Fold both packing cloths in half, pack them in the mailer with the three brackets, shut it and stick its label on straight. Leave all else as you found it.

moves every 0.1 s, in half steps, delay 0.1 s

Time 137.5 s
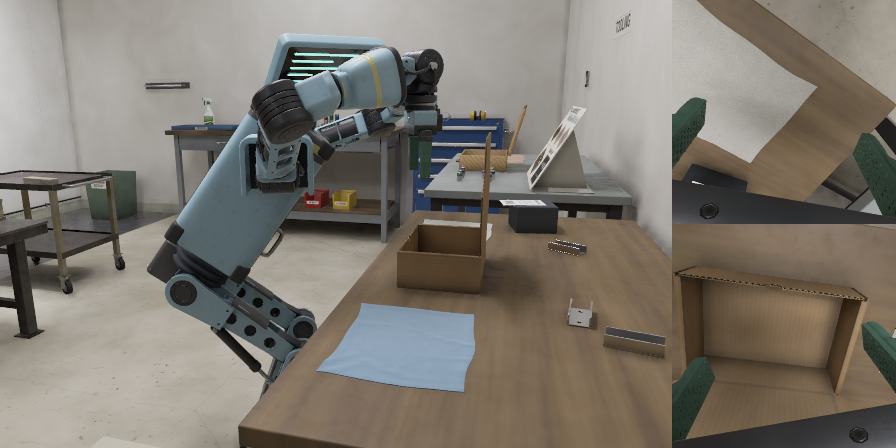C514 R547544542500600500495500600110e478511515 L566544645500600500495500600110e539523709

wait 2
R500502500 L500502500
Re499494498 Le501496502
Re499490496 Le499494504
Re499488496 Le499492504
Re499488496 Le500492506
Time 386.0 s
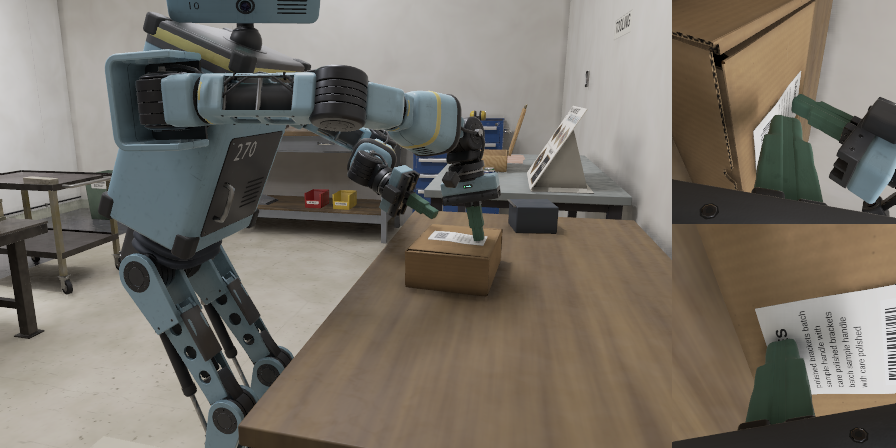C514 R577578526519598492410521539000e504505490 L559570552567543439530410469000e534540661

L533512516508520512500
L532518512508514510500
L524516509505510509500
L515514505
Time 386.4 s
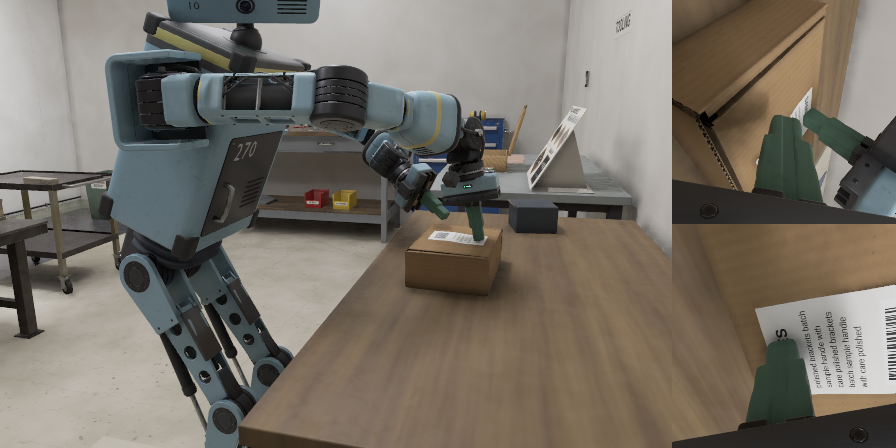C514 R577578526519598492410521539000e504505490 L566572556554552434532415459000e535531668

L507510502501502502500
hold
hold
hold
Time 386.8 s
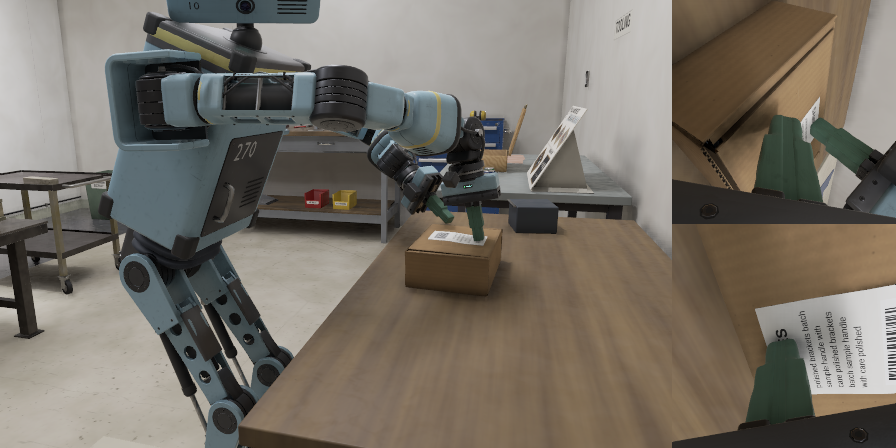C514 R577578526519598492410521539000e504505490 L568574556551554433533416457000e535529669

L502504499
L502512499
L500516500
L500518500
L500516500
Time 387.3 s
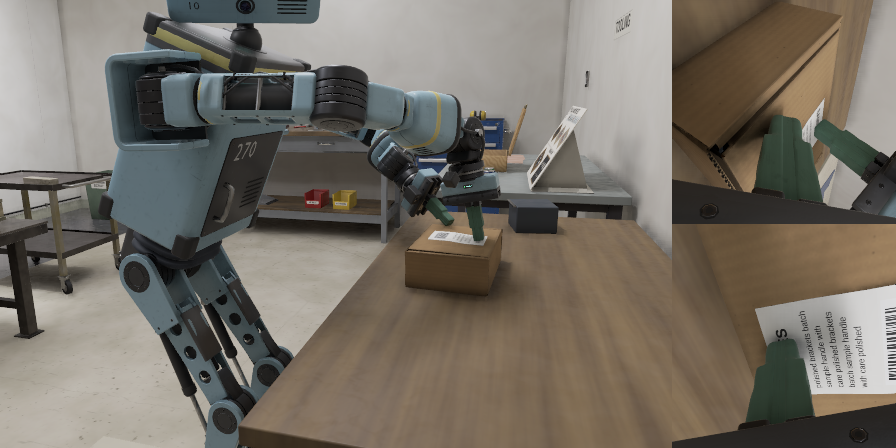C514 R577578526519598492410520539000e504505490 L568576556551554433533416457000e535531668

L502518499
R500510500 L502516499
hold
L502514499503500503500
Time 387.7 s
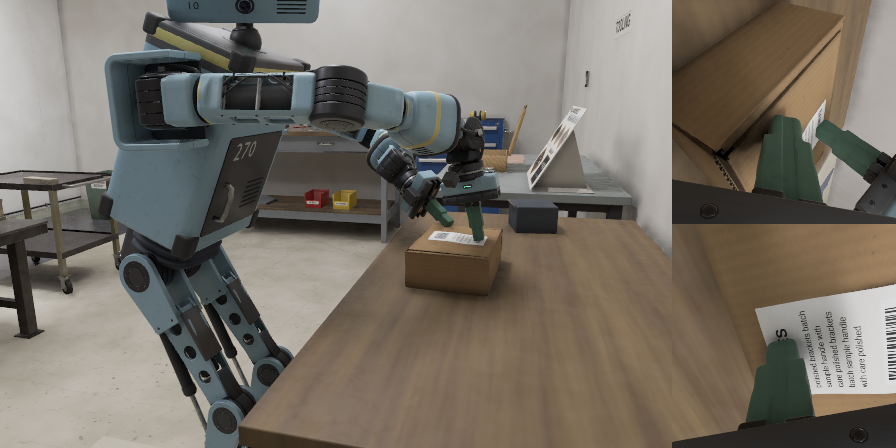C514 R577578526519598491410521539000e504505490 L568576556551553433532415458000e535532668

hold
hold
R498508501
R494508502
R489508506
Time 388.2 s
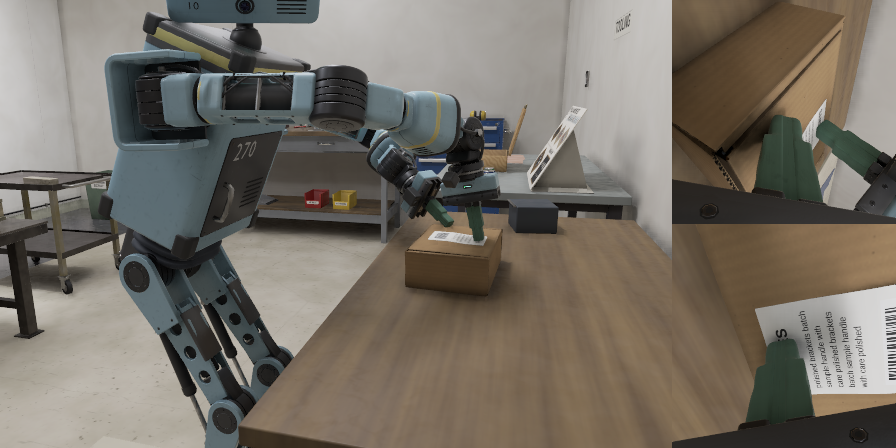C514 R577578526519598491410521539000e504505490 L568576556551553433532415457000e535531668

R480508509
R472510512 L502512499
R470508512
R473506514 L502508499
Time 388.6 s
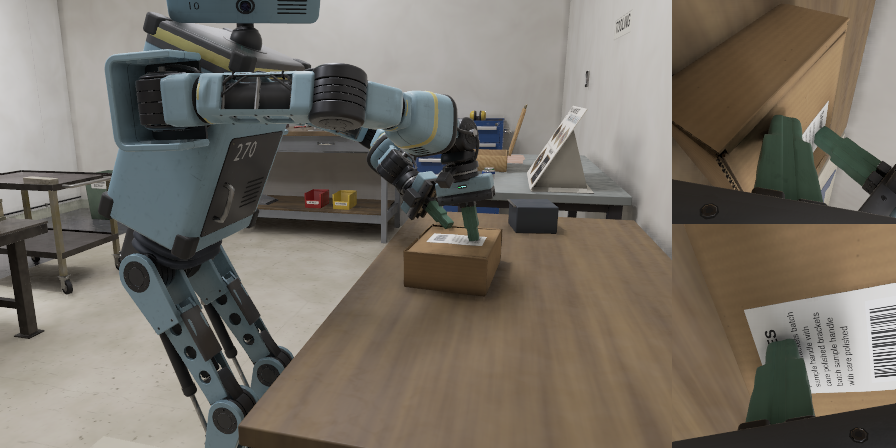C514 R574578528520598491410521539000e504504488 L568577556551554433533416457000e535531668

R475506513 L502508499
R475506513 L502510499
R474506511
R474506511 L502512499
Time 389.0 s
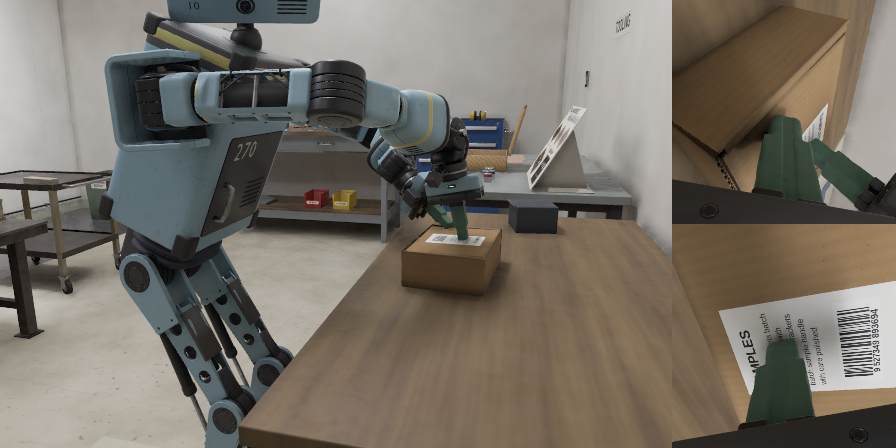C514 R569578530519598491410521539000e503503486 L568577556551554433533416457000e535532668

R474506511
R474506511
R474506511
R476506510 L502514499
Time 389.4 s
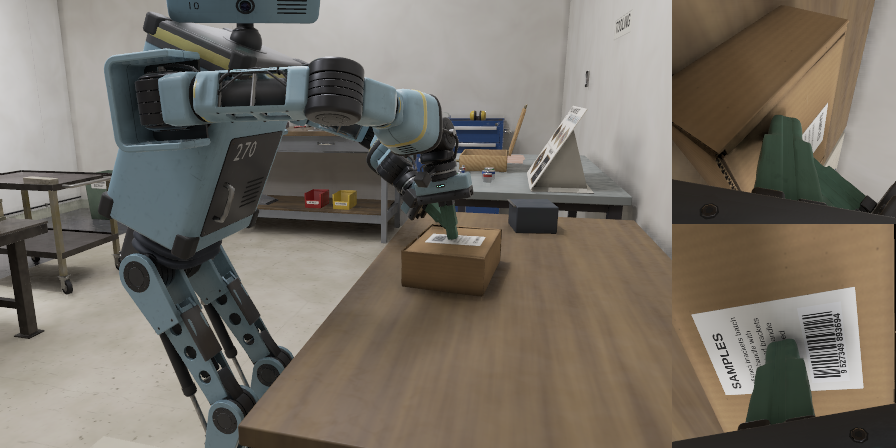C514 R564578532520598491410521539000e502502484 L568577556551554433532416457000e535532668

R474506511
R476506510
R481506507
R485506505
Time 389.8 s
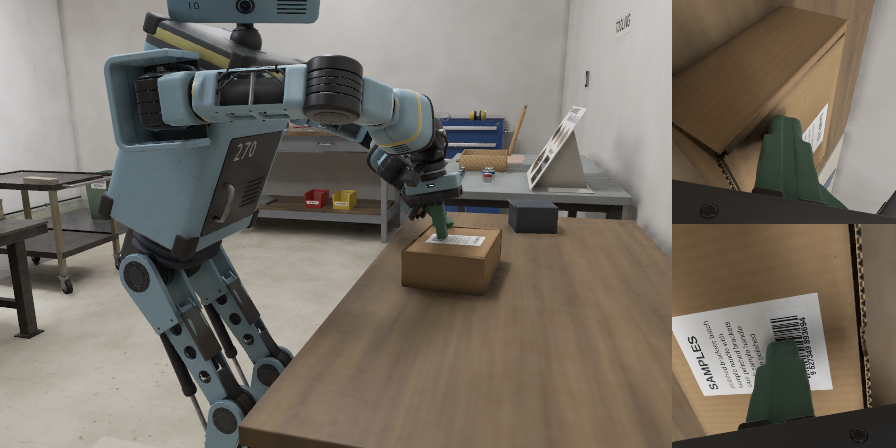C514 R559578535519598491410521539000e502501483 L568577556551554433532416457000e534532668

hold
hold
R498506501
hold
hold
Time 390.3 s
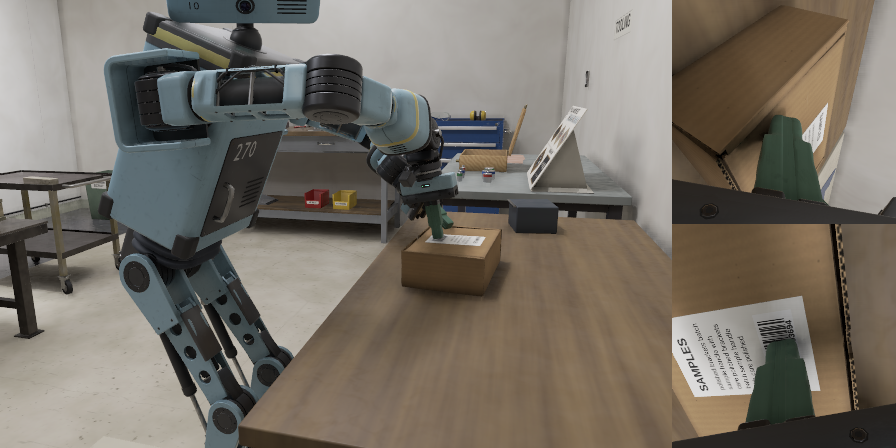C514 R557579535519598491410521539000e502501482 L568577556551554433532416457000e534532668

R494506496
R490506489
R488506479
R489506470
R500506468
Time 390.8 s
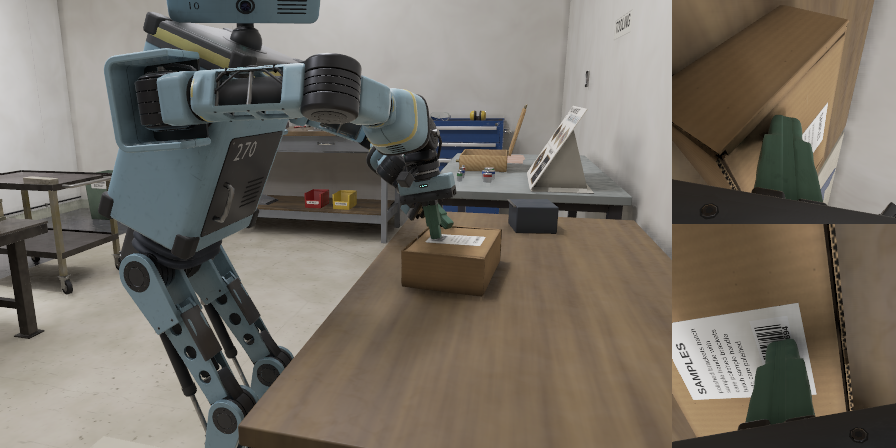C514 R556578534519598492410521538000e501501480 L568577556551553433532415457000e534532668

R513504470
R523504475
R529506479
R533504480
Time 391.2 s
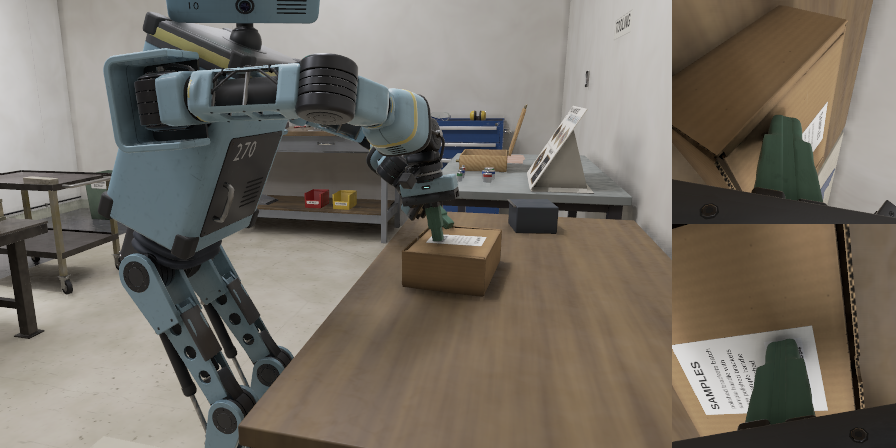C514 R557578529518598492410520539000e499501477 L568577556551553433532415457000e535532668

R536504481
R535502484
R533502486
R531502487
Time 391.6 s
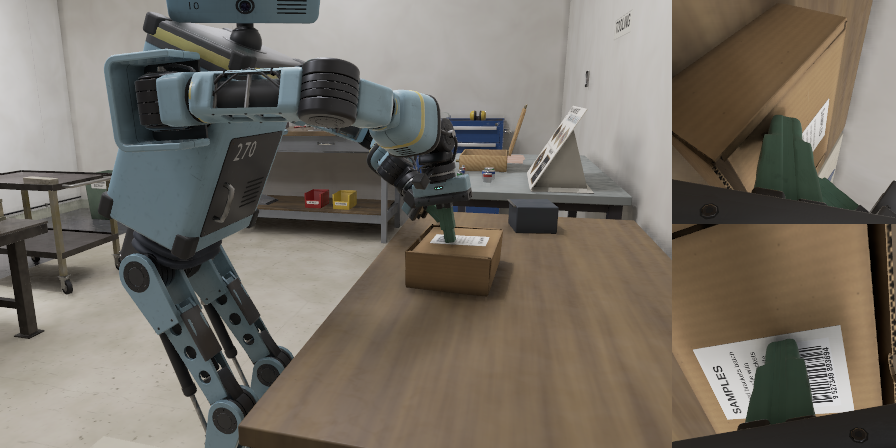C514 R563578526518598492410520539000e500503479 L568577556552553433532415457000e535532668

R531502487 L497516503
R531502487
R531504487
R531504487
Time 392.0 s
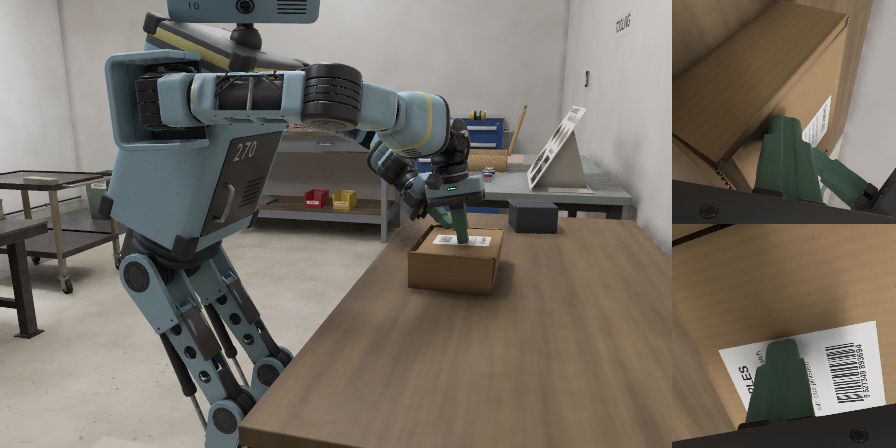C514 R569578523518598492410520539000e501504481 L568578556551553433532415457000e534532668

R531504487
R530504494 L499514503
R529504505
R525504517 L499516503
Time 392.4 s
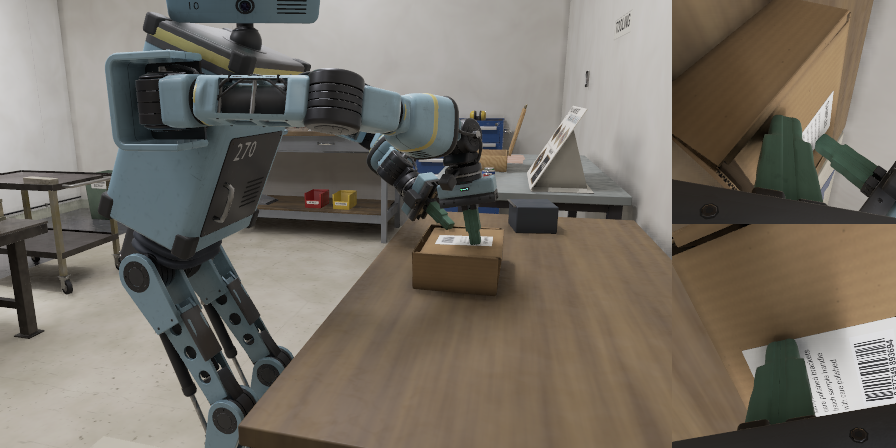C514 R575578521518598492410520539000e502506484 L568578556552553433532415457000e535532668

R518504528
R514504533
R514504533
R513504536
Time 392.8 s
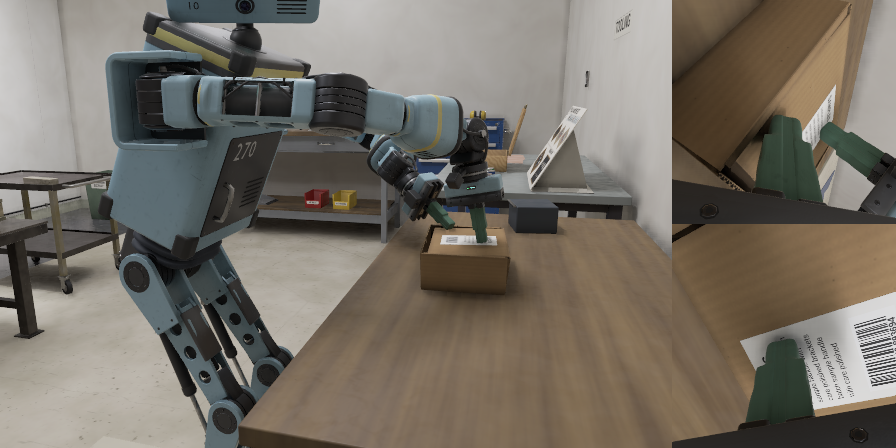C514 R578578525518598491410520539000e504508491 L569578556552553433532415457000e534532668

R507504533
R495504529
R484504527
R478506521
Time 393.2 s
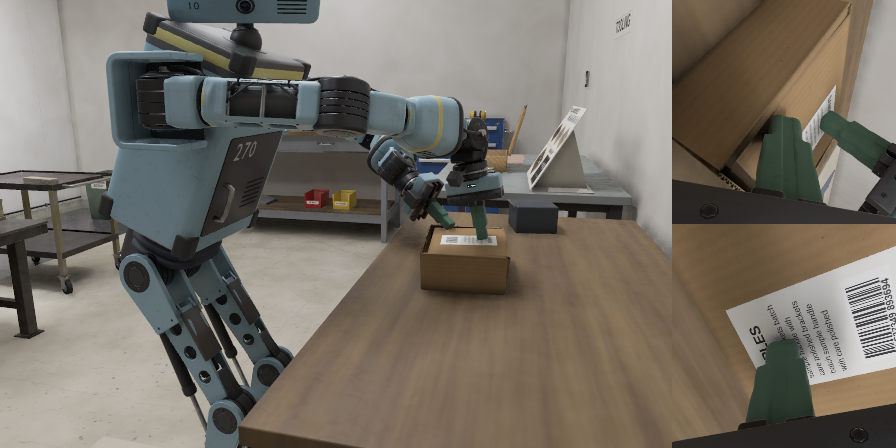C514 R580578531519598491410521539000e506508496 L569578556552553433532415458000e534532668

R474504516
R469506515
R469504513
R470504512
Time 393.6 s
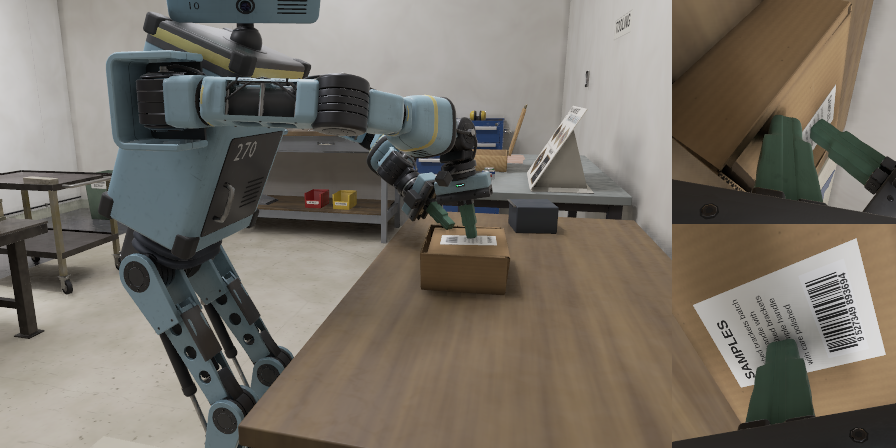C514 R575578535519598491410521539000e505507493 L569578556552553433532415458000e534532668

R470504512
R470504512
R472504512
R472504512
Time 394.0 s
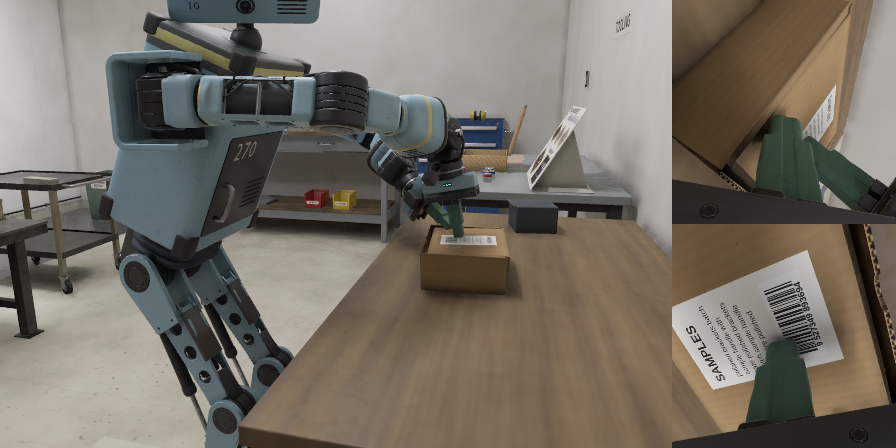C514 R568579537519598491410521539000e504506490 L568578556552553433532415457000e534532668

R472506512
R472504512
R472504512
R476504510
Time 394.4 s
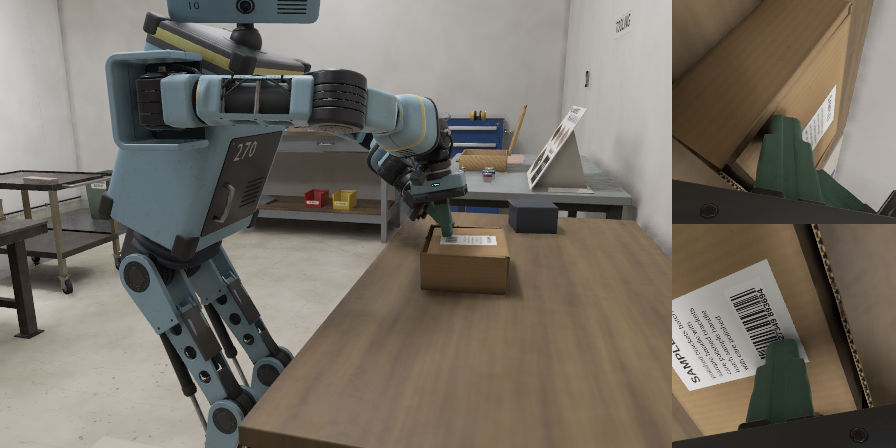C514 R563579540519598491410521539000e504506488 L568578556552553433532415457000e534532668

R486502507
R493502505
R498502501
hold
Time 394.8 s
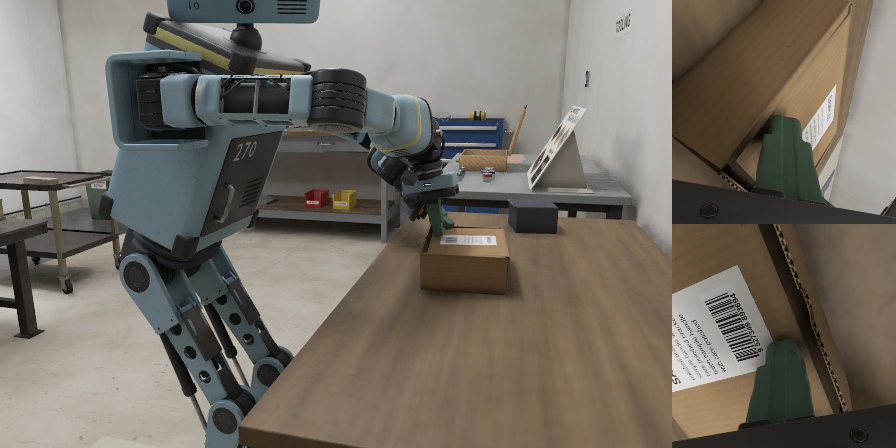C514 R559579542519598491410521539000e503506487 L568578556552553433532415457000e534532668

hold
R501486497 L497500503
R501468496500500500517 L496484506501500504517
R498450488 L495464517
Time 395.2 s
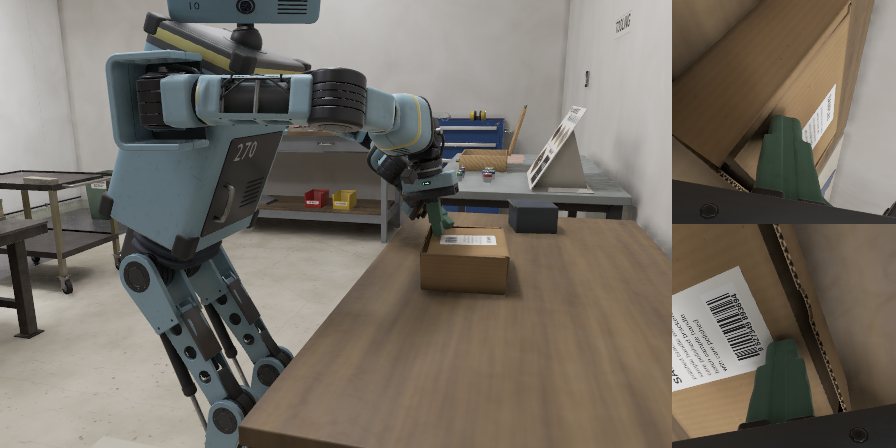C514 R559577541518598492410520539000e503505487 L568577556551554433533416457000e534532668

R491444480500500500533 L493450528502500499529
R481446471e482460462 L489452540
R472450463500500500522 L486458545501500502522
R468454458 L487460547501498502500
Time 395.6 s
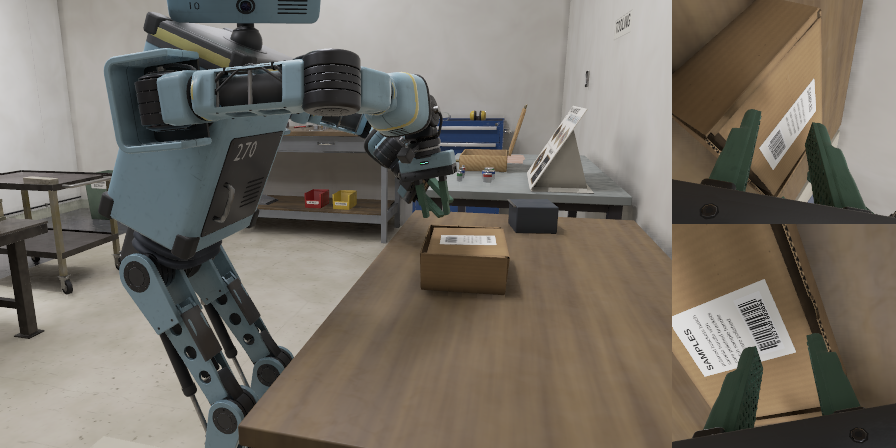C514 R556565536519598492410521539041e501498481 L566567563551555434533416456041e533526674

R467456459500500500522 L487462547501496502521
R464458457500498500500 L489464546503494503500
R464458457497498499520 L491466546506492504520
R462462458497498499500 L491468546506490506500
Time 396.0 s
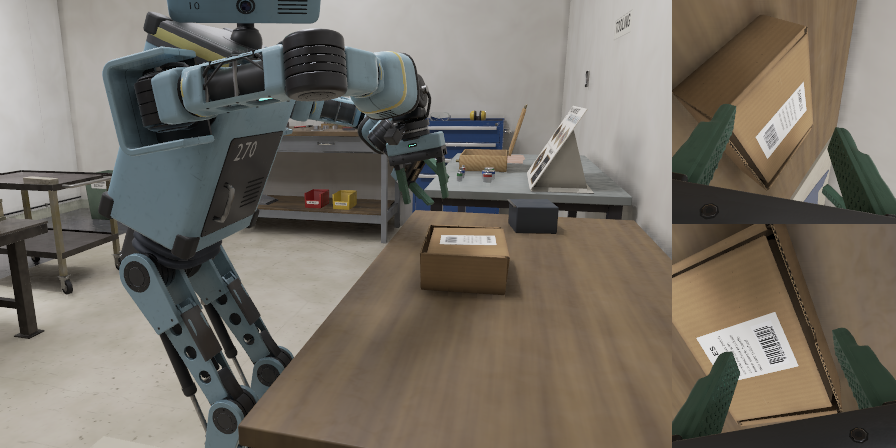C514 R548556527520598492410522538077e495492470 L564559573552557436536417456076e528519684

R462462458499498498519 L491468548506490506520
R458466459499498498500e458474453 L493468547506490504500
R456472460499498498510 L494470544504492505510
R463480468 L495478535503494503500
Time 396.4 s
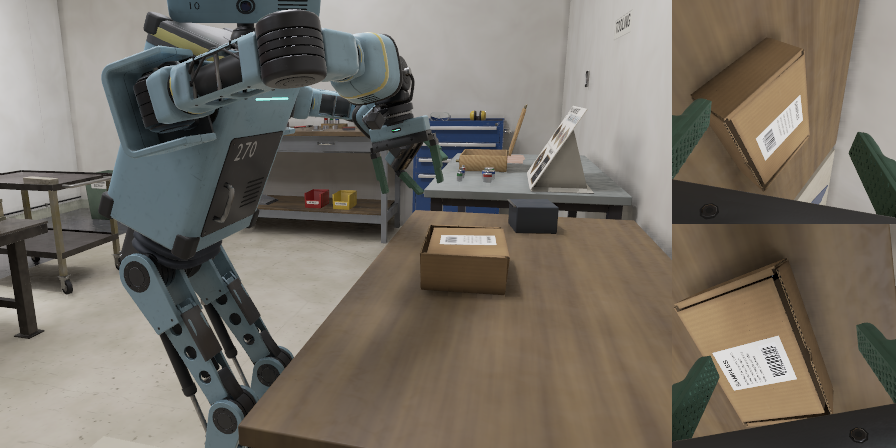C514 R539548518522597491410524536109e486487460 L562552584555561443542421456109e523513691

R475488477 L498486524503494503500
R489494487 L500492511
hold
hold
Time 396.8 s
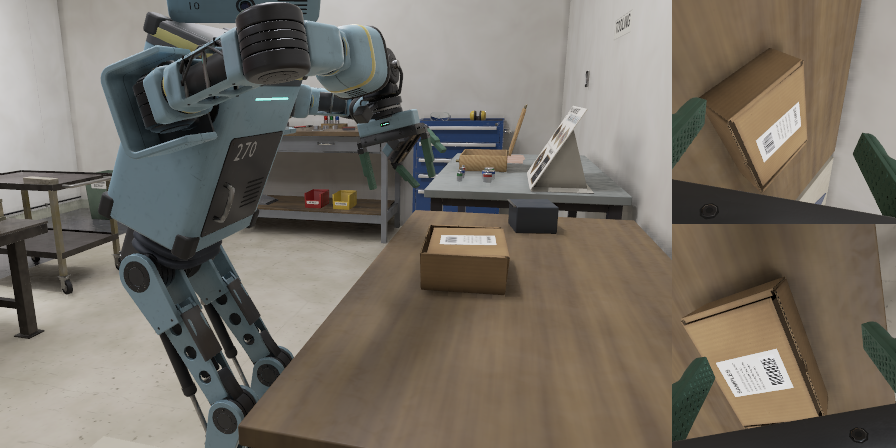C514 R535545514523597491410524536110e481485454 L561549588555563445545422456110e520510694

hold
R514510504500498500500
R529520509501496502500
R540530511499496504500
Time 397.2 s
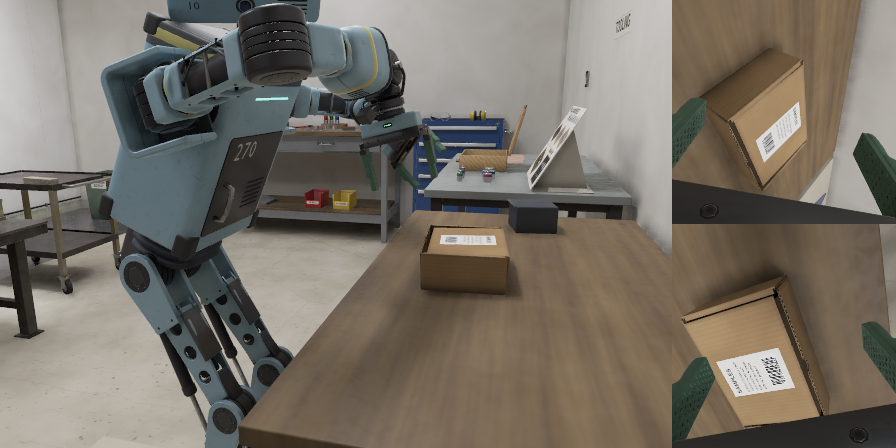C514 R537546515522597492409524535110e481486455 L561549588555563445545422456110e520510694

R549538513501496504500
R550544514501494502500
R546546511501494502500
R541550509501494504500e524526526
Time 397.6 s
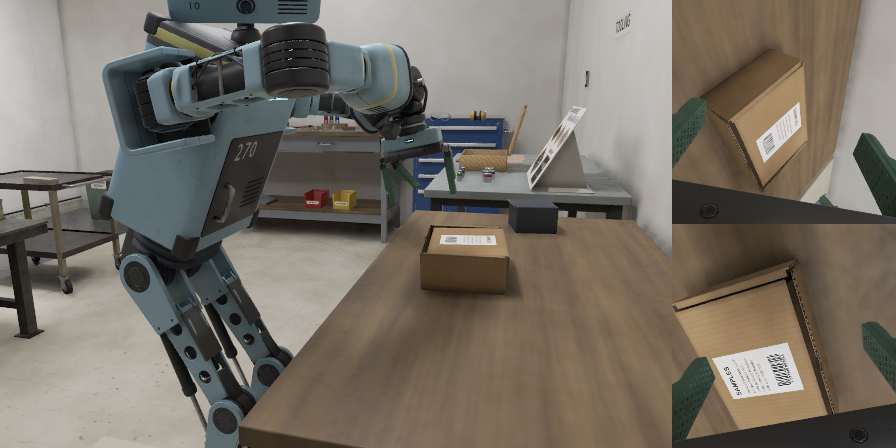C514 R547555517520598493407521531110e488491461 L561549588555563446545422456110e520510694

R538556506501494504500e521528524
R533560503501496504500e518532521
R527560499501496502500
R522562497
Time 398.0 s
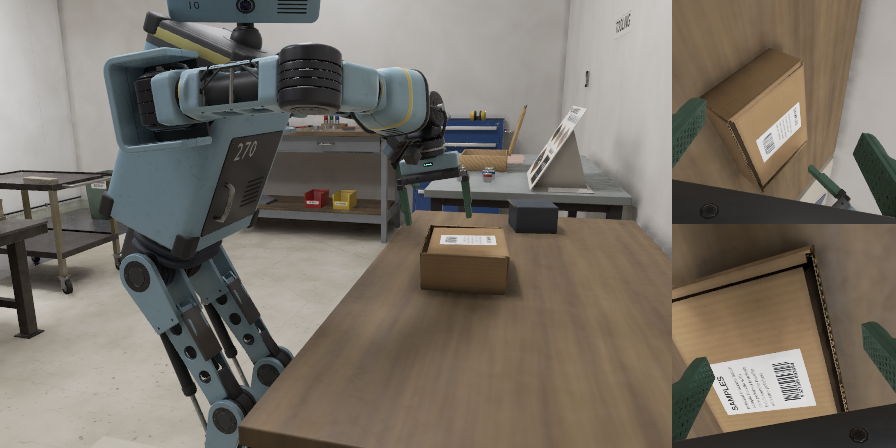C514 R555567518516598494406517528110e493497466 L561549588555563445545422456110e520510694

R516562499500498500500 L500500500
R512552498
R506536498
R502518499
